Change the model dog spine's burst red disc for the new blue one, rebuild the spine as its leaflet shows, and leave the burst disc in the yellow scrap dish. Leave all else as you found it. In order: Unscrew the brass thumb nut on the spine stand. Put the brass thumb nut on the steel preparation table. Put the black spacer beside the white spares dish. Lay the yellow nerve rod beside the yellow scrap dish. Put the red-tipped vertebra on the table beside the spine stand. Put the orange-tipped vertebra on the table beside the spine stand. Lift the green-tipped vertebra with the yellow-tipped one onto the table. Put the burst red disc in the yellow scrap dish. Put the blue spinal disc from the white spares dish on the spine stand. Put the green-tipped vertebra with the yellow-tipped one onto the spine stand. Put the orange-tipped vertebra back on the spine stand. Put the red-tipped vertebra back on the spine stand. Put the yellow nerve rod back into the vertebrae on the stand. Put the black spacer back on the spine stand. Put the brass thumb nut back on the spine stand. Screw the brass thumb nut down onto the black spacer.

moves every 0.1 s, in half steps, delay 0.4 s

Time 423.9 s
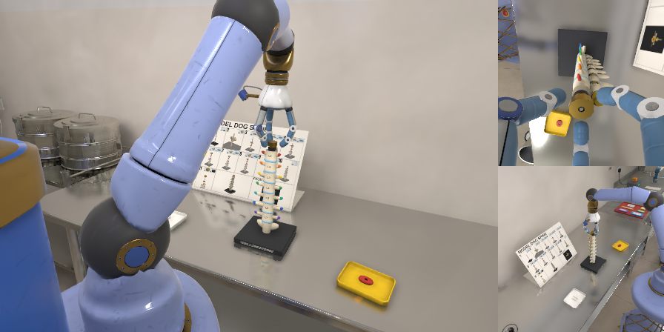C520 R518553448500600500577500564037t500475646i524513647m476514646e500487370

Rt500499500i495497500m504498500
Ri500500499m504498501
Rt500506498i494496497m505497498
Rt500512496i488493494m511494494
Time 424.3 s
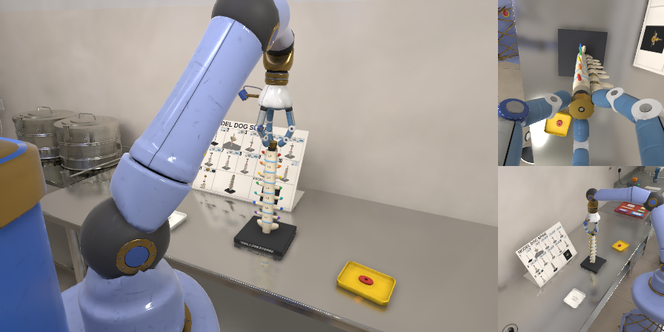C520 R518553448500600500577500564027t500480647i519511647m481512646e500487370

Ri487493494
Rm510494494
R500498500501504498500
R500498500501528498500
R500500500500556500500
R500500500500570500500
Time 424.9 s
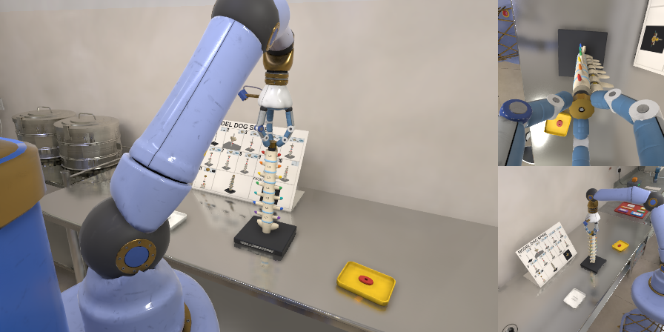C520 R518553448500600500577500564023t500481647i517510646m483510646e500487370

R500498500500566500500t500510495i486493493m511492494
R500498500500542500500t500512494i484492492m512492493
R502498501500516500500t500513494i482491491m514491492
Rt500509496i487494494m509493495
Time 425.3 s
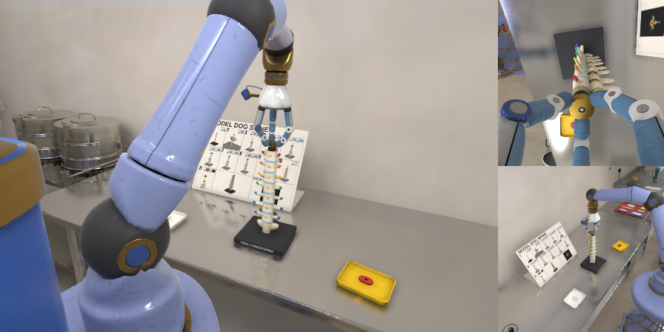C520 R518553449500600500591500541023t500482647i518510646m484511646e499487370

hold
R500498500500504500500t500511495i485493493m512492494
R500498500500520500500t500509496i488495494m509494495e503500499
R500498500500536500500
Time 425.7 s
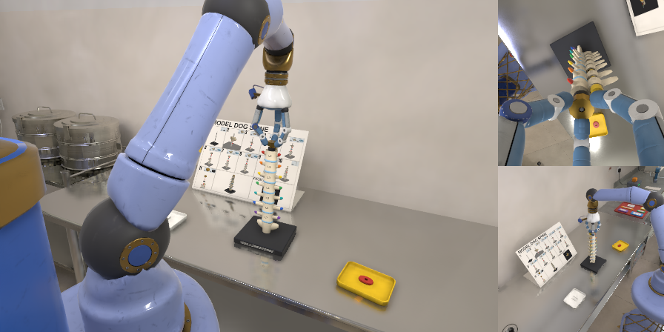C520 R518553449500600500598500517022t500482646i517509646m484510646e497486371

R500500500500546500500
R500500500500548500500
R503498499500548500500
R503498499500546500500
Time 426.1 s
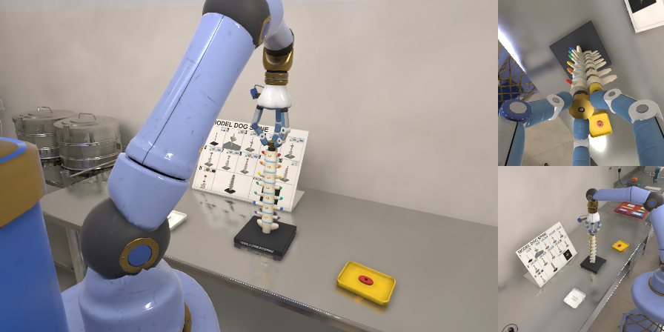C520 R518553449500600500600500508023t500481646i517510646m483510646e497486371

R501500498500530500500t500510495i487495494m510494495
Rt500512495i485494493m512493494
Rt500510496i487495494m509494496
Rt500511495i486494493m511493495
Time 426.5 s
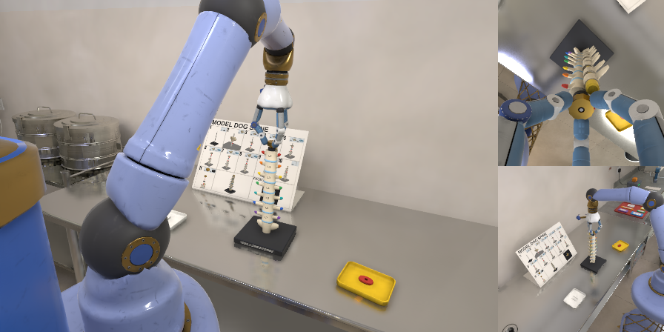C520 R518553449500600500597500474023t500481646i517510646m483510646e496486371

R503498499498502499500t500513494i483493491m513491493
R503500499498516499500m514491493
R503500499500532500500
R501498498501546498500
R501498498501552498500
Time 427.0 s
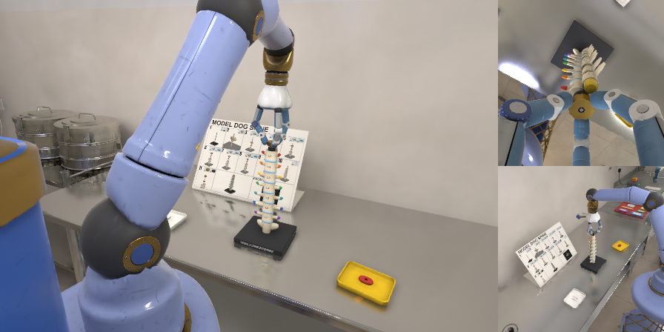C520 R518553449500600500594500465022t500482646i517510646m484510646e495485372

R501498498500556500500e497500501
R501498498500554500500
R501498498500550500500
R501498498500542500500
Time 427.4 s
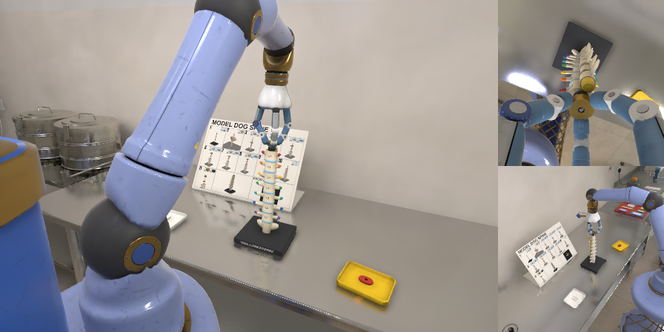C520 R518553450500600500585500448022t500482646i516510646m483510646e494485372

R501498498500526500500
hold
hold
R501498498500522500500
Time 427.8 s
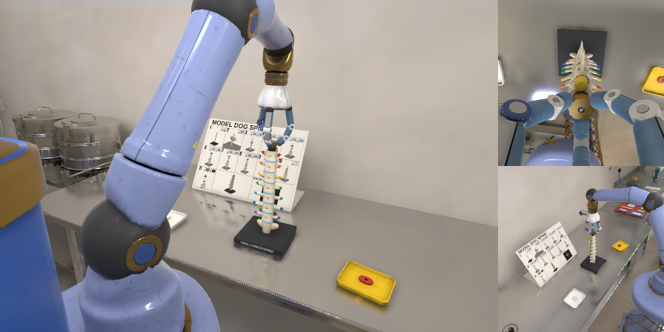C520 R518553450500600500560500420022t500482646i516510646m484510646e493485372

R501500498500546500500
R501500498500556500500
R501498498500558500500
R501500498500558500500
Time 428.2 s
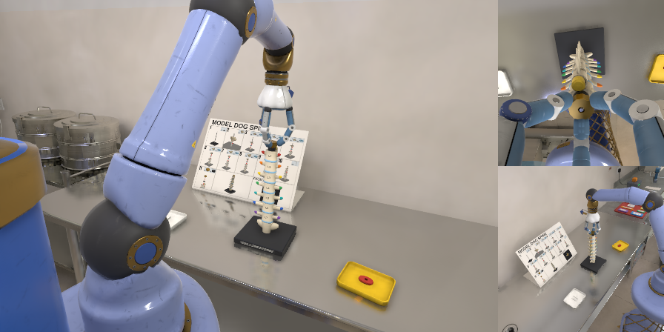C520 R518553450500600500550500413022t500482646i516510646m484510646e492485372

R500500500498554499500
R500500500498534499500
Rt500514493i482494492m513491493
Rt500512494i484495493m511491494
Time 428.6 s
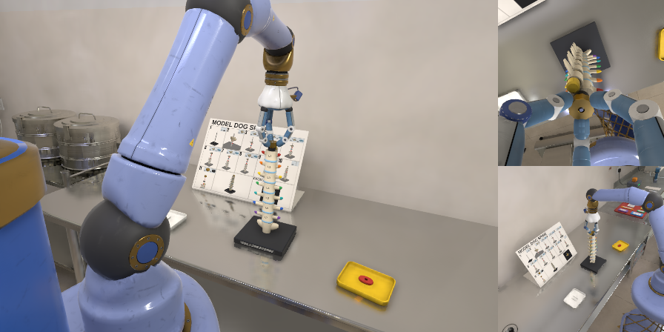C520 R519553450500600500517500401022t500482646i516510646m484510646e490484373

Rt500514493i482494491m512490493
Rt500510495i486496494m510493495
Rt500503499i495498499m503497499
Rt500499500i501500500m499500500
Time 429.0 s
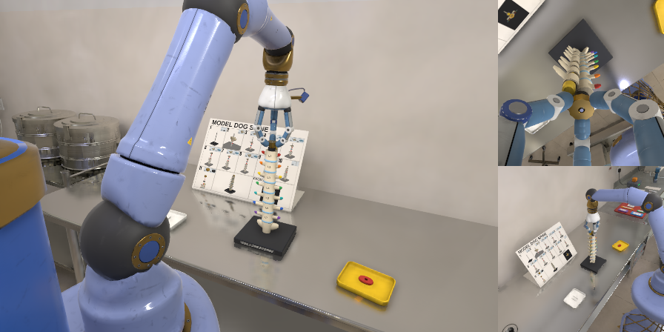C520 R519553450500600499492499400022t500482646i517510646m484511646e489484374

Rt500499500i501501500m499501500
Rt500499500i501501500m499501500
Rt500498500i502502500m498501500
Rt500494500i504503500m495502500
Rt500492500i506504500m494503500
R500498500m495502500
hold
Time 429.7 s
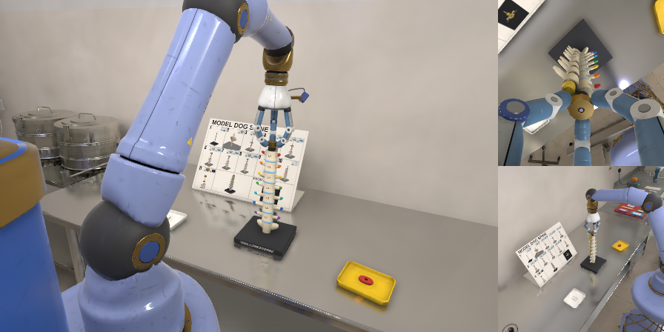C520 R519553450500600499492499400027t500479646i519510647m482512646e489484374

R500498500500494500500m498500500
R500500500500456500500e512500492
R501500498500414500500
R501500498502392501500
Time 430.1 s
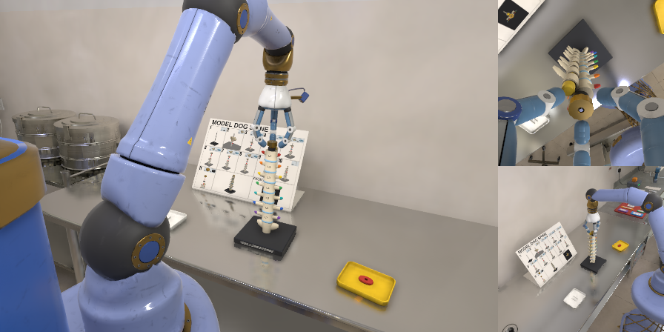C520 R519553450500600499492499400040t500472647i524514647m476515646e489484374

R500500500502388501500
R500500500500386500500
R500500500500394500500e519508495
R500498500500432500500
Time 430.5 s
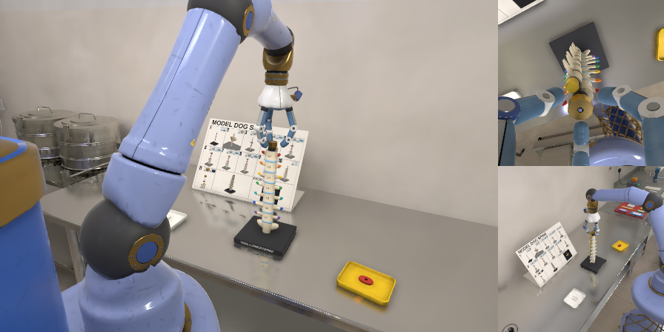C520 R519553450500600499531499405042t500471646i525515647m475515647e491484373

hold
hold
hold
Rt500505500i496497500m504497500
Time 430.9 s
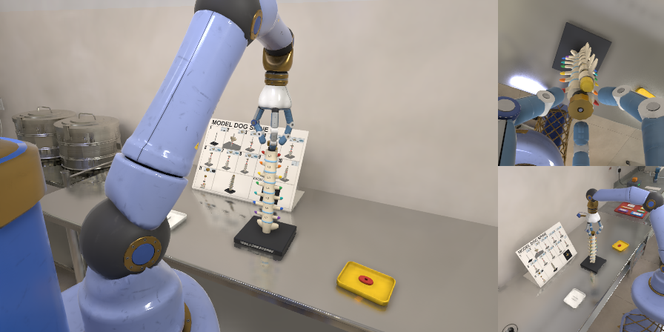C520 R518553449501600500588500453042t500471646i525515647m475515647e494485372

hold
Rt500505500i496497500m504498500
Rt500505500i495498500m504498500
Rt500505500i495498500m504498500
Rt500505500i495498500m504498500
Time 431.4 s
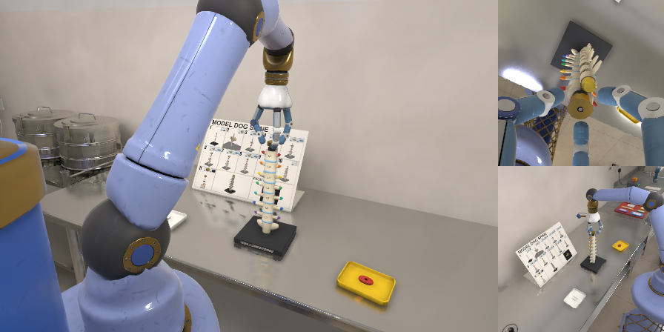C520 R518553449501600500591500458040t500472647i524514647m476514647e495486371

R500500500t500499500i495497500m504498500
Rt500502499i498498499m501499499
Rt500507497i493495496m507496496
Rt500513495i487492492m513493493
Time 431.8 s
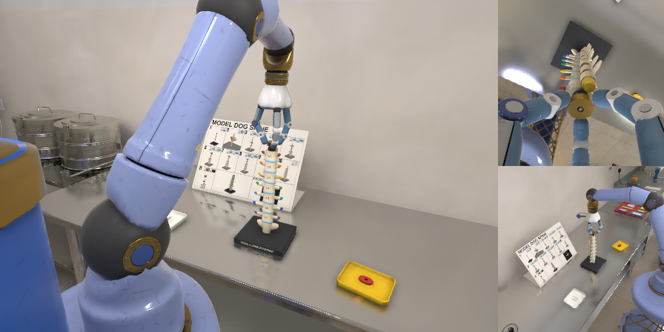C520 R518553449500600500591500457027t500479647i518511647m481511647e495486371

Rt500515494i484490491m516491492
Rm516491492
Rt500513494
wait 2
R500500500500518500500
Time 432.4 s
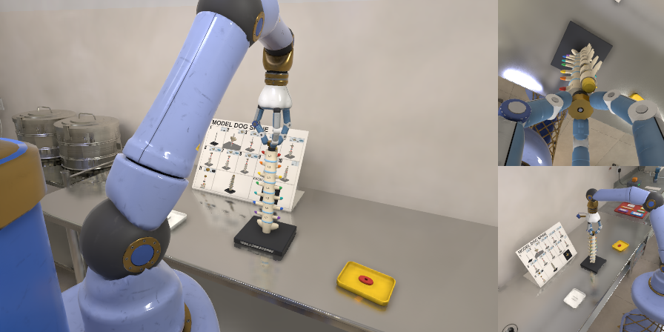C520 R518553449500600500590500457023t500481646i516510646m483510646e495486371

R500500500500538500500
R500500500500546500500
R500500500500546500500
R500500500500530500500i483493491m513489492
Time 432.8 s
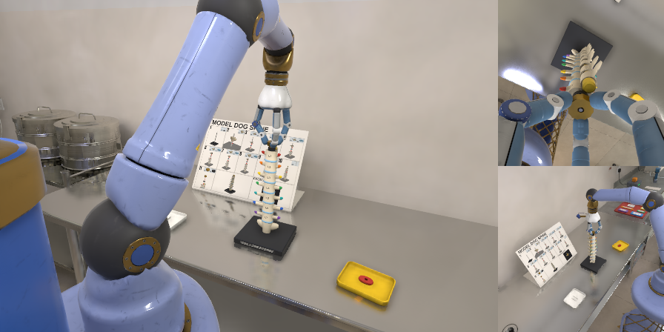C520 R518553449500600500590500457022t500481646i516510646m483509646e495486371

Ri482495491m511487492
hold
hold
R500498500
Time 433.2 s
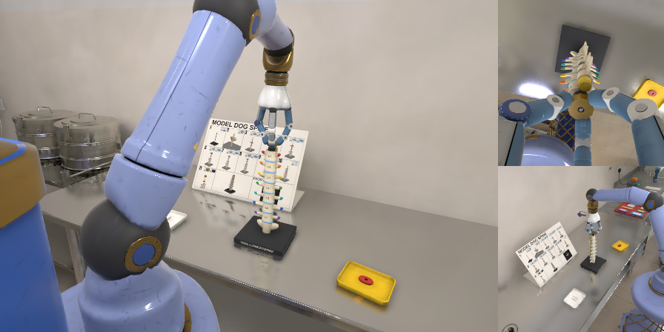C520 R518553450500600500574500433022t500481646i518507646m485512646e493485372

R501496498
R501494498i482496491m511486492
hold
hold
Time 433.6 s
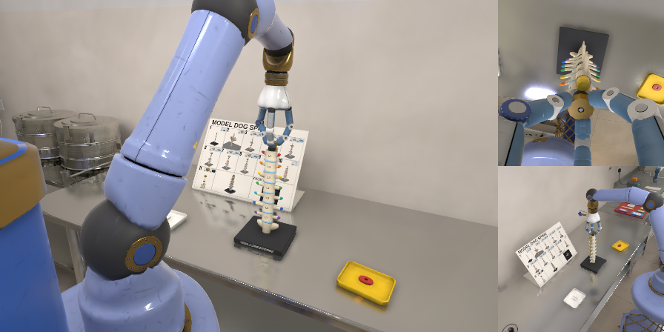C520 R518553450500600500571500429022t500481646i517508646m485511646e493485372

Rt500516492i478494489m515485490
R500496500t500524487i470488480m524480482
R500498500t500526485i468487478m526479479
R500498500500502500500
R500498500500510500500m527478478
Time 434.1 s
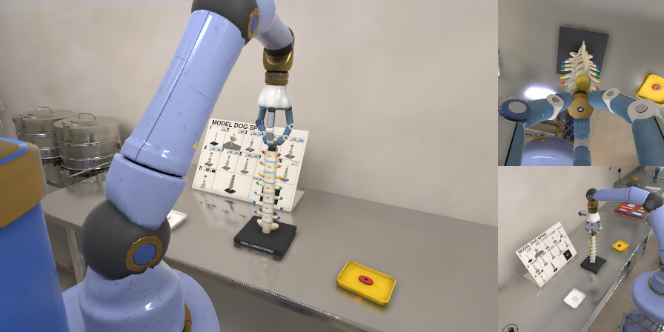C520 R518553450500600500571500430022t500481646i517508646m484510646e493485372

R499498497500518500500
R501498498500524500500
R501498498500526500500
R501498498500528500500
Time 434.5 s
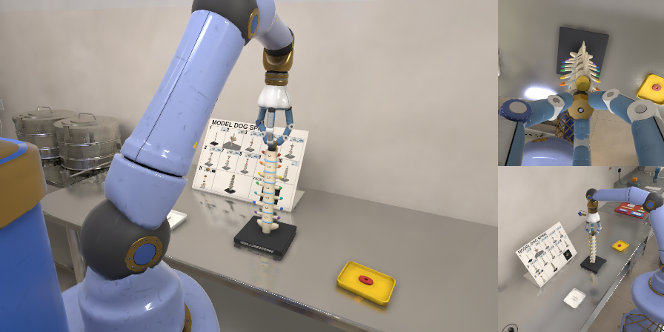C520 R518553450500600500571500429021t500482646i516509646m484510646e493485372

R500498500500528500500
R500498500500526500500
R500498500500522500500
hold
